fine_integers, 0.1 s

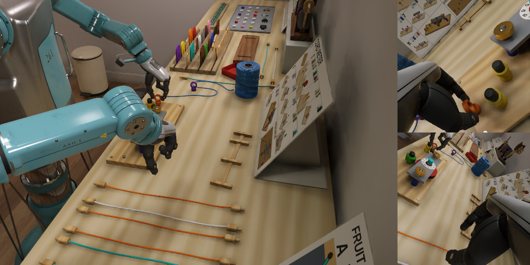R 390 -340 152, 0 0 -100, 62 79 0, 25, tips 15 19 124, 15 75 125, 7 43 74. L 412 132 48, -9 4 -100, -91 40 10, 11, tips 15 -28 124, 15 -64 125, 7 -45 62. Base. Camera 376 -909 643, 14 79 -59, 98 -18 -1
38952,-34020,15246,-10233,-29650,-45,2494,1521,1900,12424,1535,7479,12522,663,4310,7436,41238,13228,4830,16873,-25847,-1305,1144,1522,-2768,12406,1538,-6353,12545,670,-4470,6230,0,0,0

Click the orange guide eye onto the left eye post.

38952,-34021,15246,-10233,-29650,-46,2468,1508,1890,12423,1541,7419,12519,665,4312,7448,41238,13229,4630,16870,-25849,-1304,0,1626,-3899,12148,1702,-5276,12241,669,-4476,6227,-18,-3,-2
